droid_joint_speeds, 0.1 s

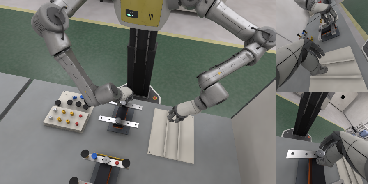R joints 88 26 -123 77 -26 53 55, 496 2 106, 0 0 -100, -88 48 0, 36, tips 14 25 134, 25 77 136, 7 77 135, -11 43 71. L joints 36 73 -54 116 87 -43 -27, 541 297 133, 0 0 -100, -37 93 0, 40, tips 14 -23 134, 26 -79 135, 7 -79 135, -11 -43 71. Torso joints 890. Base. Camera 968 138 860, -59 -8 -80, -20 98 5

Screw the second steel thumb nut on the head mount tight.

[0.00, -0.01, 0.00, -0.01, 0.00, 0.01, 0.00, 0.65, 0.000, 0.000, 0.000, 0.000, 0.000, 0.000, 0.000, 0.000, 0.000, 0.000, 0.000, 0.000, 0.00, 0.00, 0.00, -0.01, 0.01, 0.00, -0.02, 0.62, 0.000, 0.000, 0.000, 0.000, 0.000, 0.000, 0.000, 0.000, 0.000, 0.000, 0.000, 0.000, 0.000, 0.000, 0.000, 0.00]
